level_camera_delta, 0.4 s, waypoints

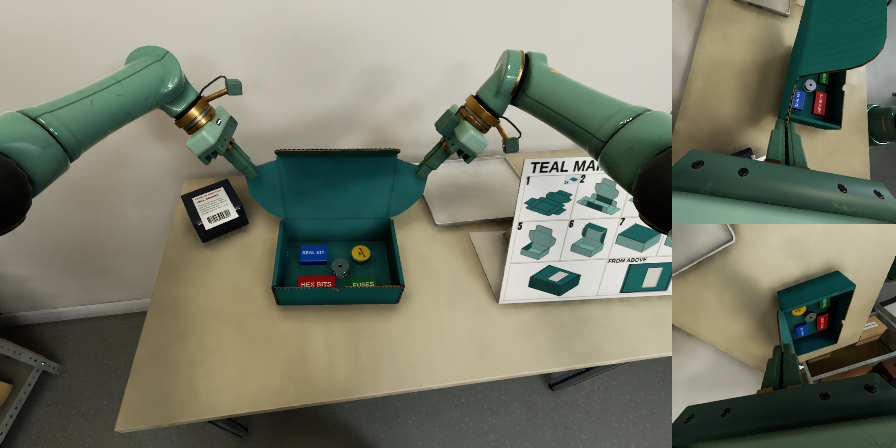R 173 404 477, -55 83 -9, -1 -11 -99, 2. L -167 403 473, 54 84 -9, 2 -11 -99, 2. Base. Head 0 50. Camera 611, 0 77 64, 100 0 0

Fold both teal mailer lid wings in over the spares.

R499499489500519497498 L501499489500480502498 B500500500
